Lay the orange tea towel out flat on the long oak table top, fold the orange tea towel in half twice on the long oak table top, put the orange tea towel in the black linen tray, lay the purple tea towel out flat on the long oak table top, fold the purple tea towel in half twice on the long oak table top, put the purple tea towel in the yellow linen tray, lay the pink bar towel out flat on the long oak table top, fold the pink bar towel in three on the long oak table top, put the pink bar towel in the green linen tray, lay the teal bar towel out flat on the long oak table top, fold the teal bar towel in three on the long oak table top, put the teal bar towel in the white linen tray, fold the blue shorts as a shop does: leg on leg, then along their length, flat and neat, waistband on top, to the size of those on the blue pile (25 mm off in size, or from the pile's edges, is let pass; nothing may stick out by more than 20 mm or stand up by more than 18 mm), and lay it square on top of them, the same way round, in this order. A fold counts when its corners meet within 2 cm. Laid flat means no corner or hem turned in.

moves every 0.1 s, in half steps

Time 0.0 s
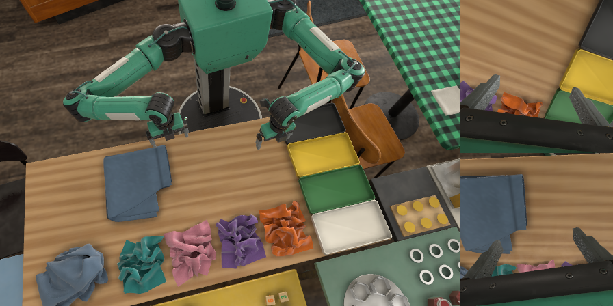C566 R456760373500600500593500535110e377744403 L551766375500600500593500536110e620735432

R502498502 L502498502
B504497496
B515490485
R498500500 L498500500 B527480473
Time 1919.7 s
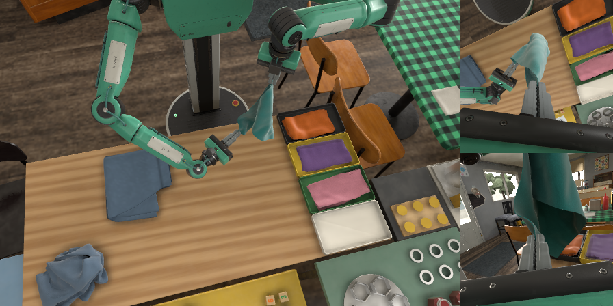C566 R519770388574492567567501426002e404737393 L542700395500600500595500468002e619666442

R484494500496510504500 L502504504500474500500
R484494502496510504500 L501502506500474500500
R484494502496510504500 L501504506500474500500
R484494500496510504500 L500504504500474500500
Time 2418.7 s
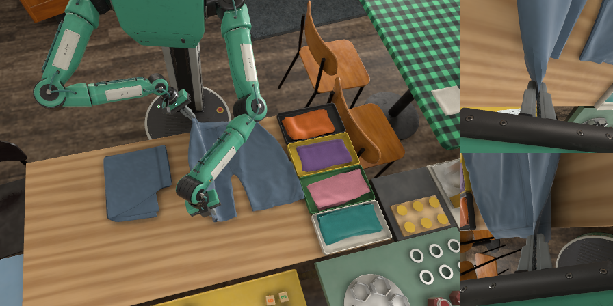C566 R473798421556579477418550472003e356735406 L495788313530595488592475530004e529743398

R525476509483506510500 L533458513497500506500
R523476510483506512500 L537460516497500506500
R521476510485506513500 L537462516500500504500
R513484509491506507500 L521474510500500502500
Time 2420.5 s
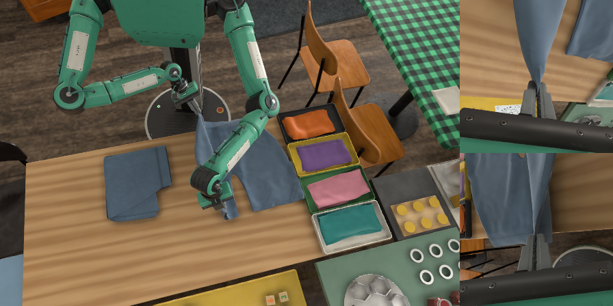C566 R479792422547580463412537470003e372734402 L504779316526596487593479530004e539742401

R511494507497500508500 L517486508498500504500
R523488510494500516500 L535476511497500510500
R529484515494500520500 L545472514497500512500
R529482515494500522500 L547472517497500510500e547494517
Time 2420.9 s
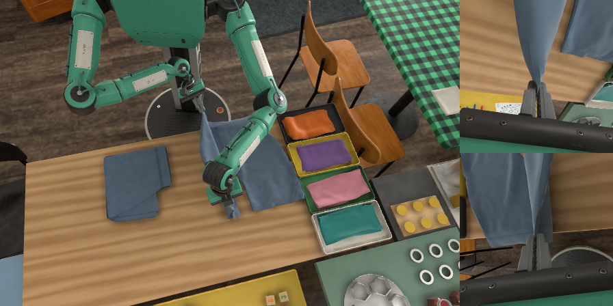C566 R483790424538584460409527469003e382731400 L512775318520597485594486531004e546742403

R527482513492500521500 L542472518497500510500
R525482513492500519500 L541472516497500512500
R525482511492500519500 L540472518497500512500
R525484511494500520500 L542472520497500510500
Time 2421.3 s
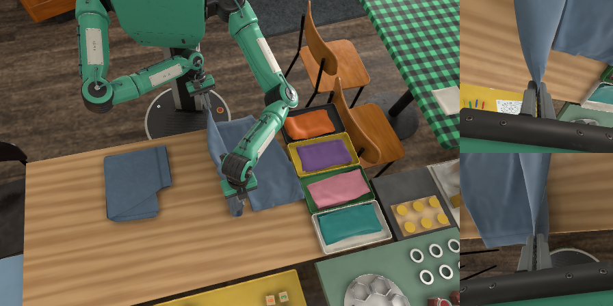C566 R489787426525586456406511468003e398726400 L521769321512598482595494531004e557742408

R525484513494500520500 L542470518497500510500
R523486512494500518500 L539472516497500510500
R515490508495500512500 L523482510497500506500
hold
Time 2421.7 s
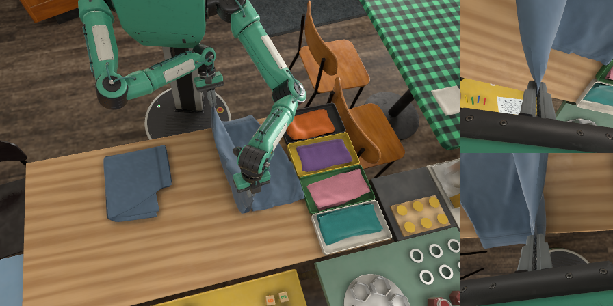C566 R494785428516587453405500468003e410722402 L528765323506598481595500531004e564741413

hold
hold
hold
hold
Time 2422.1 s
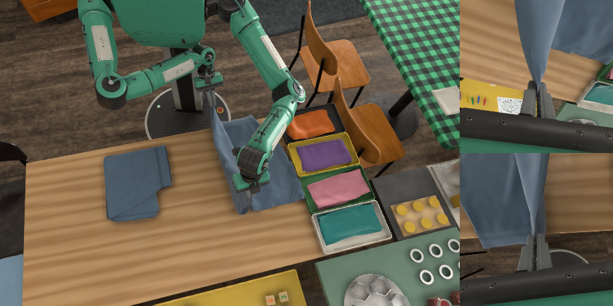C566 R494785428516587453405500468003e410722402 L528765323507598481595500531004e564741413

hold
hold
hold
R496498502
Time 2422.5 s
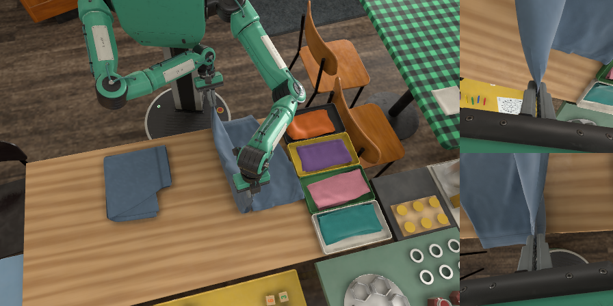C566 R494785428516587453405500468003e410722402 L528765323507598481595500531004e564741413

R496498502
R496498502 L496496502 B499501500
R494498499 L494496499 B498503499
R492498499 L492496499 B498504499
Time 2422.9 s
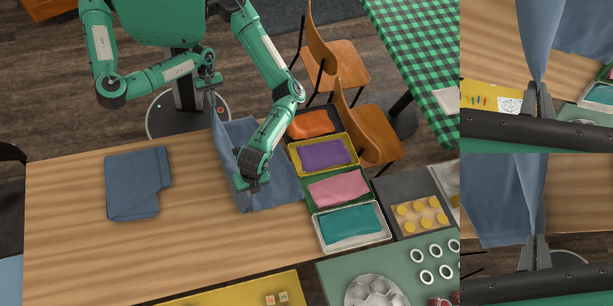C566 R494785427516587453405500468003e410722402 L528765323507598481595500531004e564741413

R492498499 L492496499 B498504500
R490498499 L490498499 B498504500
R486498497 L488498499500498500500 B497505499
R486498497 L488496497 B496506499
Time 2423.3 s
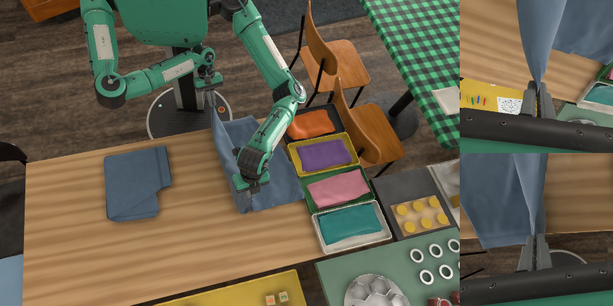C566 R493785427516587453405500468003e410721402 L527765323507598481595500531004e564741412

R486498497 L488496497 B496506499
R484498496 L486496497 B496507499
R482498494 L484498494 B495508499
R482498494 L484498494 B495509499
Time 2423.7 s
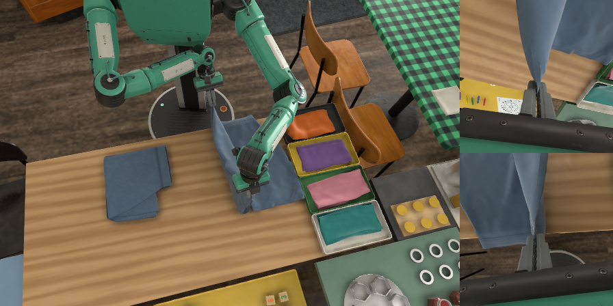C566 R494785428516587453405500468003e409721403 L528765323507598481595500531004e565741412

R480498494 L484496496 B495509499
R479498492 L480496494 B494510498
R479498492500498500500 L479496492498498500500 B494510498
R477498494 L479496492 B494510498
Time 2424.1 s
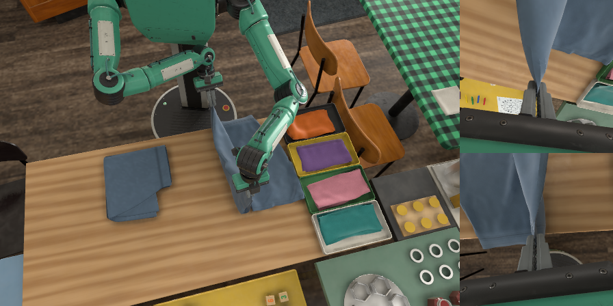C566 R493785427516587453405500468003e408720405 L527765323507598480595500532004e566741412

R477498492 L481496492 B493511499
R477498490 L479498492 B493512499
R477498492 L478496494 B493512498
R475498491 L477496492 B493513498
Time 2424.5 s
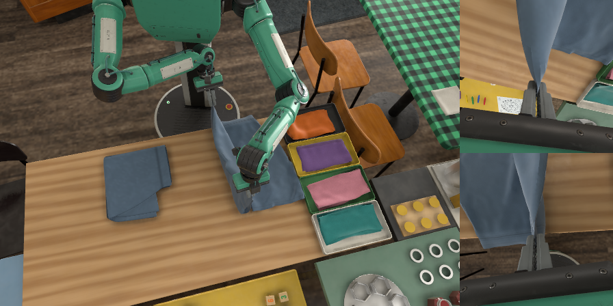C566 R493785428516587453405500469003e407719407 L528765323507598480595500531004e567740412

R471498489 L475496489 B492513498
R471498489500498500500 L475496489 B492513498
R471500489 L475498491500498500500 B492514498
R471498489 L473496491 B492515498
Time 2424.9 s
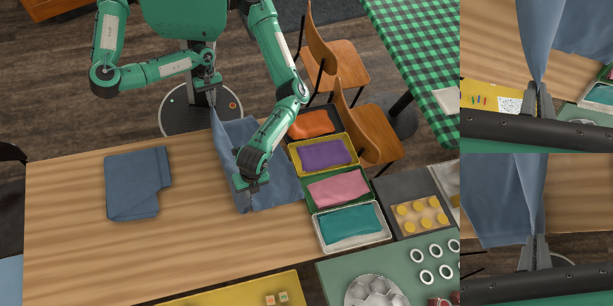C566 R493785427516587453405500468003e405718410 L527765323507598481595500531004e567739411

R473498489 L475498489 B491514498
R471498489 L475498489 B491514498
R469498489 L473496491 B491515498
R469498487500498500500 L473494489498498500500 B491515498
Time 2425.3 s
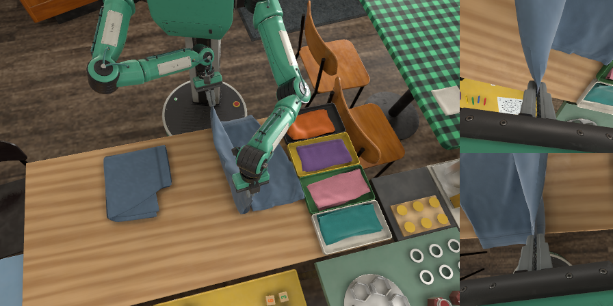C566 R493785428516587453405501469003e404716414 L527765323507598481595500531004e568738412

R471498487 L473496487 B491515498
R469498489 L473496489e471484487 B491515498
R467498487 L471498489e471484487 B491515498
R469498489 L473496489 B491515498
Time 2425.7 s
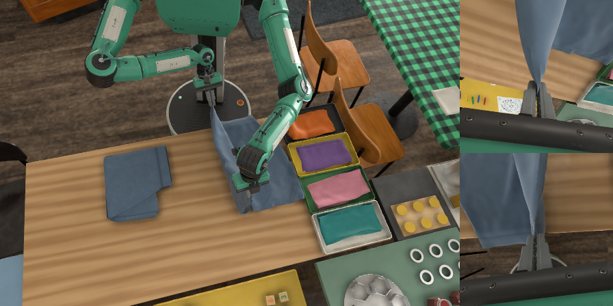C566 R493785428516587453405501468003e402714418 L527765323507598480595500531004e569736412

R469498489 L471496489 B491516498
R471498487 L473496489500498500500 B491516497
R471498487500498500500 L475498489 B491515497
R471498487 L473496489 B491514498
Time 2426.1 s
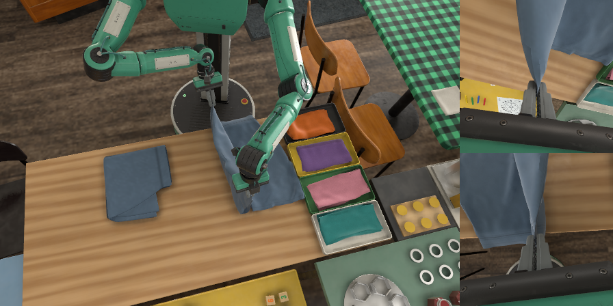C566 R493785428516587453405501468003e400713424 L527765323507598481595500531004e569734413

R469498489 L473496491 B491514498
R471498489 L473498491 B491515498
R473498489 L477498490498498500500 B492515498
R473498489500498502500 L477496490 B492514498
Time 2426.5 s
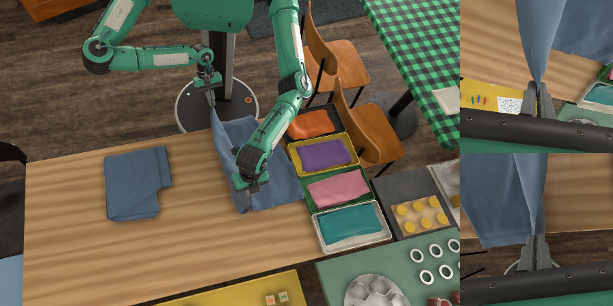C566 R493785428516587453405501469003e399711430 L527765323507598480595500532004e568732414

R473500489 L477496490 B492513498
R473498489 L475496491 B492513498
R475498491 L477496494 B492513498
R477498490 L479498492 B493513498
